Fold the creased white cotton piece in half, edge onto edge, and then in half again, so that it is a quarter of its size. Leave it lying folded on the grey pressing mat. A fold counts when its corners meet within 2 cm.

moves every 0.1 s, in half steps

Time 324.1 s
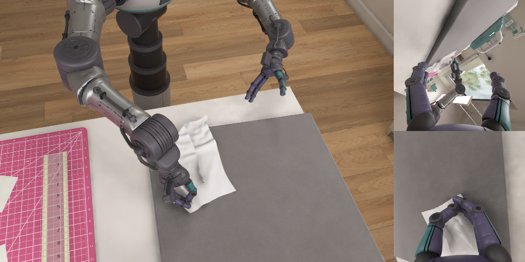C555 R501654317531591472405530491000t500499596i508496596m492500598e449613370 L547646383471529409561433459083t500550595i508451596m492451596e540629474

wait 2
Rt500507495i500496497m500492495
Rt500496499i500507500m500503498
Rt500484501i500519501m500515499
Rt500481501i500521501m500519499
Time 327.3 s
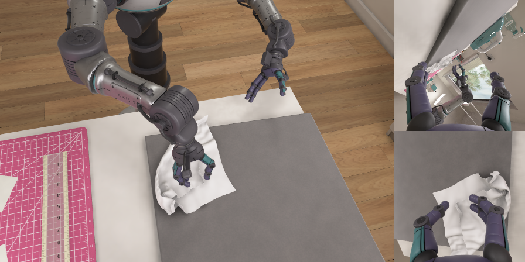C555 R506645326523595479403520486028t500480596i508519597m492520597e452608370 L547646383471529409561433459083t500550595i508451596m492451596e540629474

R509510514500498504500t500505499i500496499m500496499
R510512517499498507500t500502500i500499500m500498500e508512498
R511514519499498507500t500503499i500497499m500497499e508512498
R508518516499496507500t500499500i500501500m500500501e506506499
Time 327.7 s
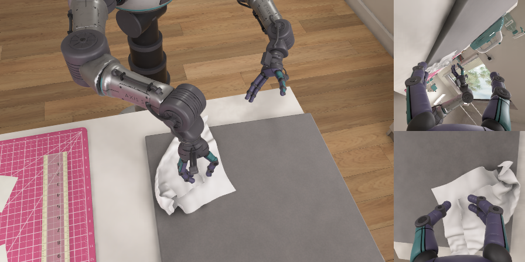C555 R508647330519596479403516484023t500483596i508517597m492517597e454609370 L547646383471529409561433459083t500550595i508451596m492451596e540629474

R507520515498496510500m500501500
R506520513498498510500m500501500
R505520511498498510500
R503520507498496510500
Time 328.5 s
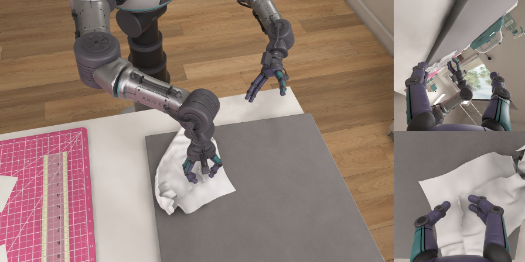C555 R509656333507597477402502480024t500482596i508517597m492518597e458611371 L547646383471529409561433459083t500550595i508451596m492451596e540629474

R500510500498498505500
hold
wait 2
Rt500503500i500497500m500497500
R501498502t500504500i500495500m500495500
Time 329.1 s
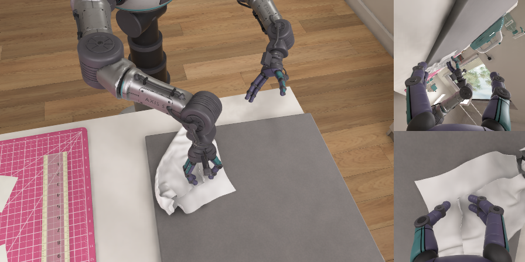C555 R509657333505597476402500479024t500482596i508517597m492517597e459612371 L547646383471529409561433459083t500550595i508451596m492451596e540629474

Rt500504500
Rt500504500i500495500m500495500
Rt500504500i500495500m500495500
Rt500504500i500495500m500495500
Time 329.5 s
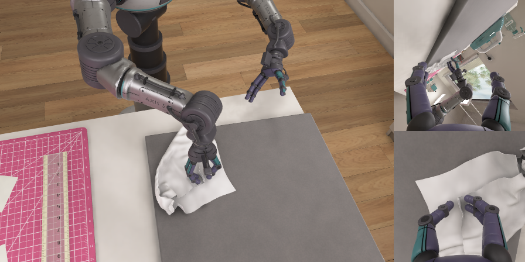C555 R509657333505597476402500479013t500487596i508511597m492512597e459612371 L547646383471529409561433459083t500550595i508451596m492451596e540629474

Rt500504500i500495500m500495500
Rt500504500i500495500m500495500
Rt500504500i500495500m500495500
Rt500504500i500495500m500495500
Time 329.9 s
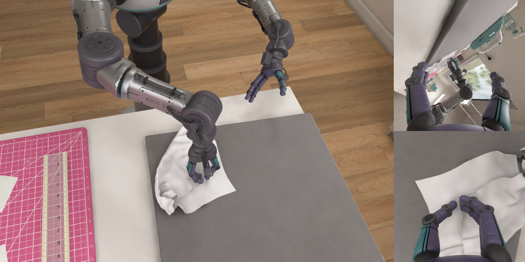C555 R509657333505597476402500479002t500492596i508506597m492506597e459612371 L547646383471529409561433459083t500550595i508451596m492451596e540629474

Rt500504500i500496500m500495500
Rt500504500i500495500m500495500
Rt500504500i500495500m500495500
Rt500505500i500495500m500495500
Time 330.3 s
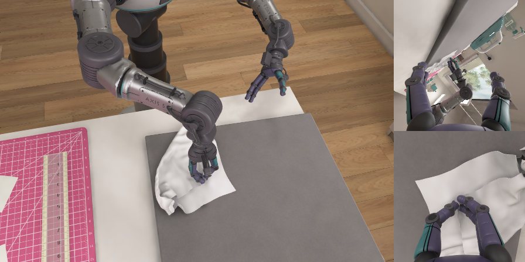C555 R509657333505597476402500479000t500495596i508502598m492502598e459612371 L547646383471529409561433459083t500550595i508451596m492451596e540629474

Rt500506499m500495499
Rt500507499
Rt500507497i500493497m500493497
Rt500510494i500490495m500490495
Rt500510494
hold
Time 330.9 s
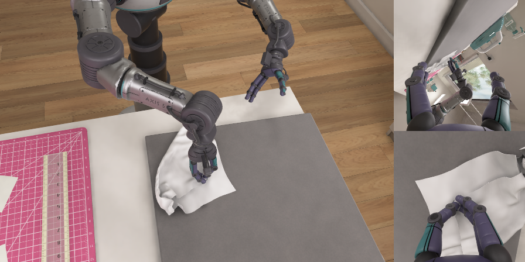C555 R509657333505597476402500479000t500496597i508500598m492500598e459612371 L547646383471529409561433459083t500550595i508451596m492451596e540629474

hold
hold
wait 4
R498488505501494502500
R495478513503488501500
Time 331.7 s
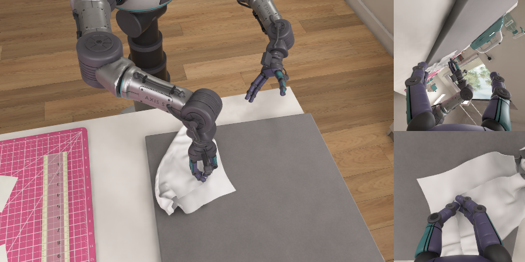C555 R509655334505597477403499476000t500496597i508500598m492500598e459611371 L547646383471529409561433459083t500550595i508451596m492451596e540629474

R491474518503486501500
R487474519503486501500
R483474521504486503500
R484474523503486501500
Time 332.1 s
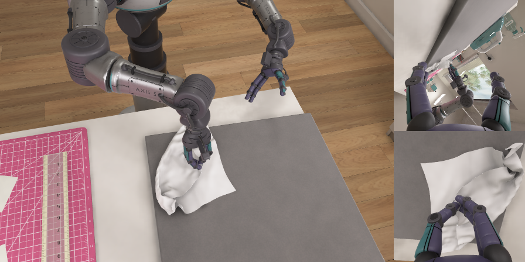C555 R506650338506598480406499465000t500496597i508500598m492500598e453609370 L547646383471529409561433459083t500550595i508451596m492451596e540629474

R482476524503486501500
R481478525504486503500
R479480525504486503500
R478482528503486501500
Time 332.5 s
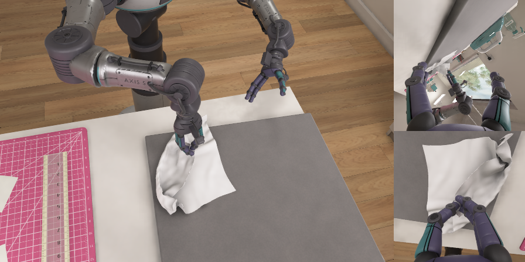C555 R502645344507598483411499455000t500496597i508500598m492500598e447607370 L547646383471529409561433459083t500550595i508451596m492451596e540629474

R478484528503486501500
R480486527503486501500
R479486525503486501500
R477488526504486503500
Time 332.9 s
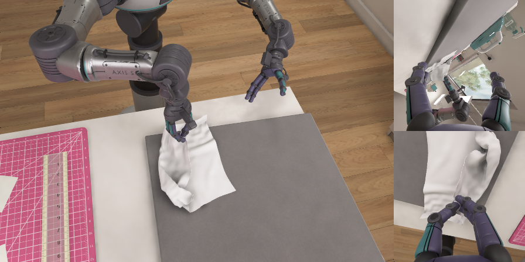C555 R497642350508599485416499446000t500496597i508500598m492500598e441606370 L547646383471529409561433459083t500550595i508451596m492451596e540629474

R478490528503486501500
R479492525503486501500
R481494525504486503500
R484498523503488501500
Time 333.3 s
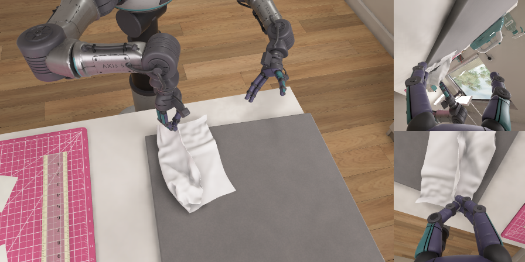C555 R492640356508599488422499437000t500496597i508500598m492500598e435607371 L547646383471529409561433459083t500550595i508451596m492451596e540629474

R489500514503492501500
hold
hold
hold
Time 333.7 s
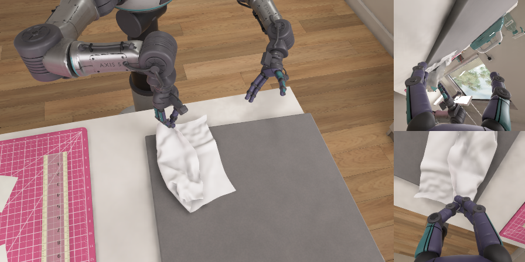C555 R491641357508599489424499435000t500496597i508499597m492500598e434607371 L547646383471529409561433459083t500550595i508451596m492451596e540629474

hold
hold
hold
hold
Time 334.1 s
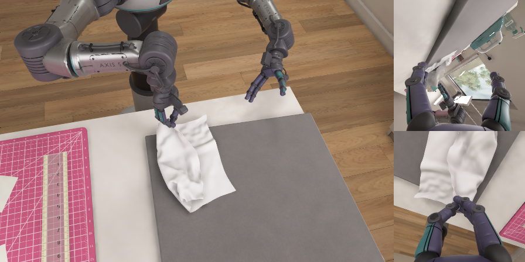C555 R491641357508599489424499435000t500496597i508497597m492500598e434607371 L547646383471529409561433459083t500550595i508451596m492451596e540629474

hold
hold
hold
R507500506496496502500
R511502510495490504500
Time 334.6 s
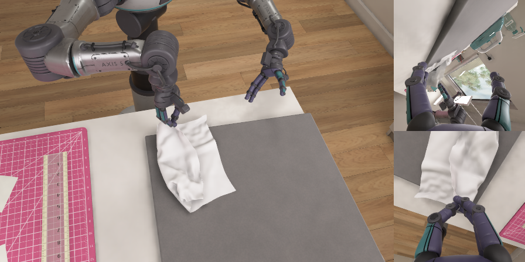C555 R492641357508599488425498433000t500496597i508497597m492500598e434607371 L547646383471529409561433459083t500550595i508451596m492451596e540629474

R515504513496486506500e516506497
R517506517494486507500
R520506519493484510500
R524506522493482510500
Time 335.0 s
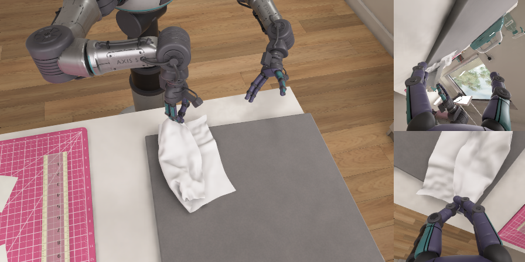C555 R496642361503599484434490425000t500496597i508497597m492500598e439607370 L547646383471529409561433459083t500550595i508451596m492451596e540629474

R524512522493480510500
R524516522492480511500
R525516521492480511500
R525518521492480511500
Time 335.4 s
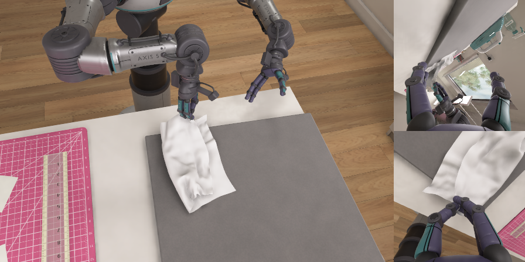C555 R502646366498598478448480417000t500496597i508497597m492500598e446606370 L547646383471529409561433459083t500550595i508451596m492451596e540629474

R525520519492480511500
R522522519493480510500
R521522517493480510500
R518522516493482510500
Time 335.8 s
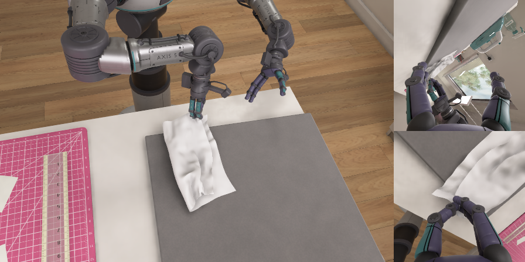C555 R507651369494596472463472411000t500496597i508497596m492500598e454606371 L547646383471529409561433459083t500550595i508451596m492451596e540629474

R516522515493484508500
R512520512493484508500
R509518509494486507500
R508514507496490506500
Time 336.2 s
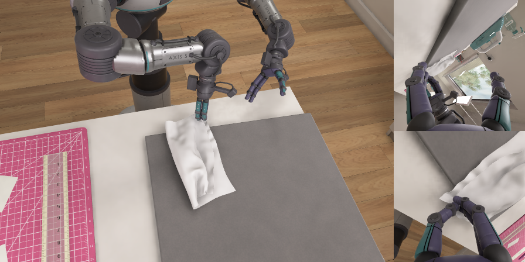C555 R509655372492594467475466409000t500496597i508497596m492500598e459607372 L547646383471529409561433459083t500550595i508451596m492451596e540629474

R504508505499494503500
hold
hold
hold
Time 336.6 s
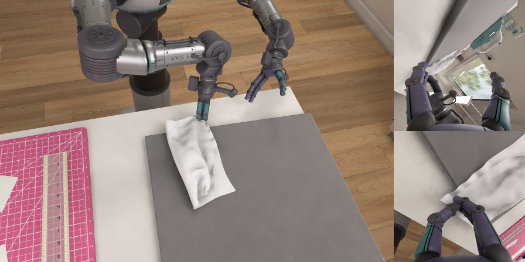C555 R509656372492594467477466409000t500496597i508497596m492500598e460608372 L547646383471529409561433459083t500550595i508451596m492451596e540629474

hold
hold
R499502503494498501500
R501504506488494503500
R502506508486494504500
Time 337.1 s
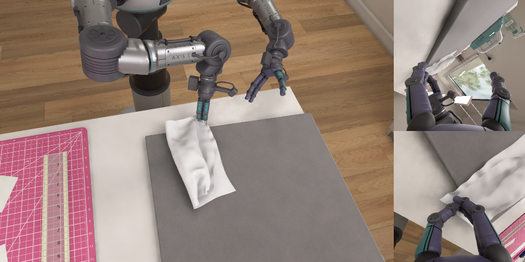C555 R509656373491592462479461410000t500496597i508497596m492500598e461608372 L547646383471529409561433459083t500550595i508451596m492451596e540629474

R503506505487494501500
R500504504492496502500
hold
hold
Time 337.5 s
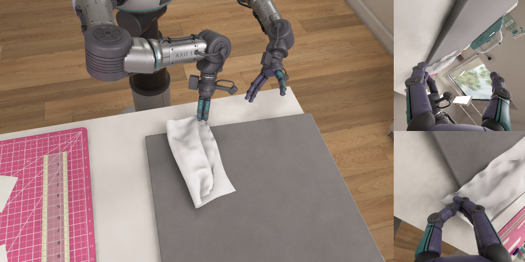C555 R510657373491590456482456412000t500496597i508497596m492500598e463608373 L547646383471529409561433459083t500550595i508451596m492451596e540629474

hold
Rt500508496i500497498m500494496
Rt500499498i500506500m500503498
Rt500490499i500516500m500513499
Rt500486500i500519501m500515500
Rt500486500i500518500m500514500
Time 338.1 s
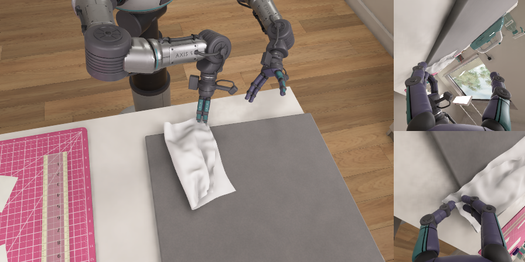C555 R510657373491590456482456412013t500487596i508511597m492512597e463608373 L547646383471529409561433459083t500550595i508451596m492451596e540629474

Rt500493500i500509500m500508500
hold
Rm500501500
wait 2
R501496502500498500500
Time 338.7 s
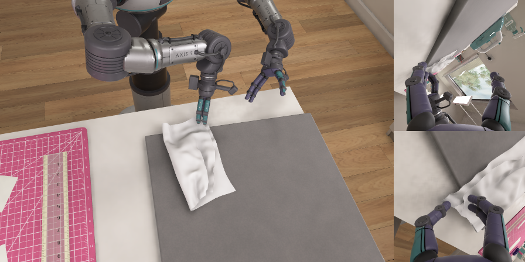C555 R510657373491590456482456412023t500482596i508517596m492517597e463608373 L547646383471529409561433459083t500550595i508451596m492451596e540629474

R502488504502496499500
R502482504502496499500e495502498
R500478500502496499500e492500497
R498476496503494496500
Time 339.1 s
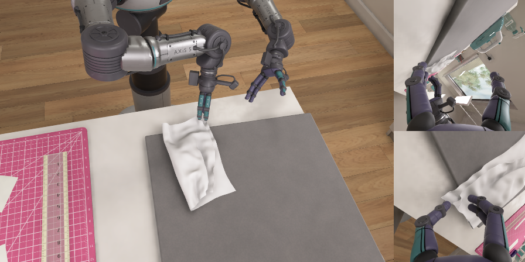C555 R510653373494590458485457411023t500482596i508517596m492517597e462607372 L547646383471529409561433459083t500550595i508451596m492451596e540629474

R499476494503492496500
R500476487504492498500
R501474479504492498500
R501476473503492496500
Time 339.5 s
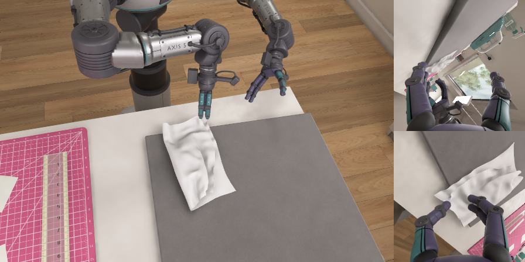C555 R510648370498591460490460409023t500482596i508517596m492517597e458605372 L547646383471529409561433459083t500550595i508451596m492451596e539629474

R500480467503492496500
R500482462504492498500
R500484458504492498500
R500488453503492496500
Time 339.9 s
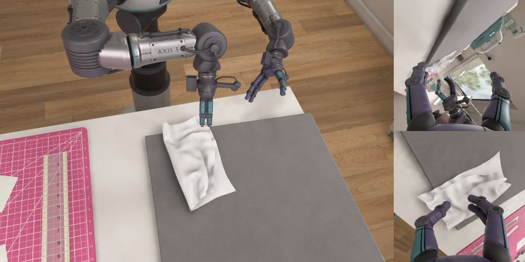C555 R510644361502593462495462407023t500482596i508517596m492517597e455604371 L547646383471529409561433459083t500550595i508451596m492451596e539629474

R501492451503492496500
R502494453504492498500
R503496454502494499500
R503500454501494497500
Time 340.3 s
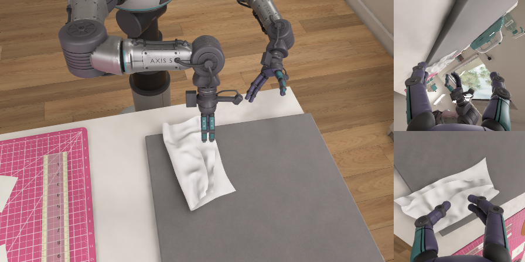C555 R511643350506593465499465407023t500482596i508517596m492517597e454604371 L547646383471529409561433459083t500550595i508451596m492451596e539629474

R502500457501494497500
R502500471
R501500488
hold
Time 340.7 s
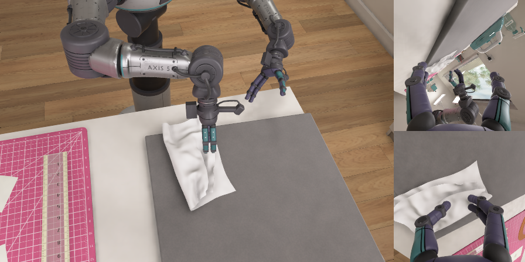C555 R512643345507593465501465406023t500482596i508517596m492517597e454604371 L547646383471529409561433459083t500550595i508451596m492451596e539629474

hold
R499500487501506497500t500498500i500502500m500502500
R498500477504512494500t500495500i500506500m500506500e506508499
R498502472506514493500t500494500i500506500m500506500e504512500
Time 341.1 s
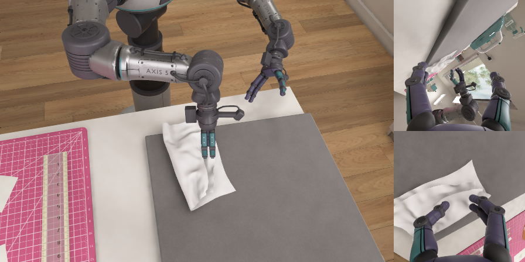C555 R511644342508594466494467406029t500479596i508520597m492520597e455605371 L547646383471529409561433459083t500550595i508451596m492451596e540629474

R499502470505516491500m500505500
R499504470503518492500
R498506468504520489500
R500508467506522489500
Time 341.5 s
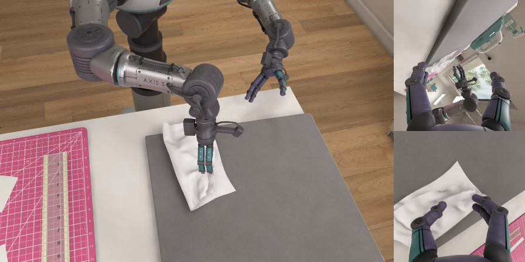C555 R511645334510594469478471407036t500476596i508523596m492523597e456606371 L547646383471529409561433459083t500550595i508451596m492451596e540629474

R500508471506524489500
R499510474504524489500
R500512476506524489500
R499512478506526489500
